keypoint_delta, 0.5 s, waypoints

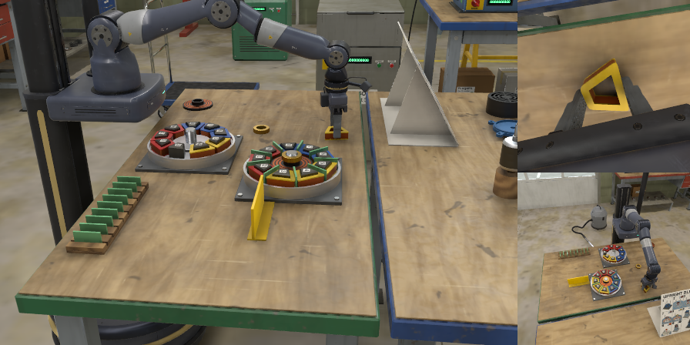R 209 619 1575, 1 100 0, 3 0 -100, 52. Base. Camera 641, -1 43 90, 100 3 0

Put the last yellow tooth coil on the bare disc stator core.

R347449437507500492492500508
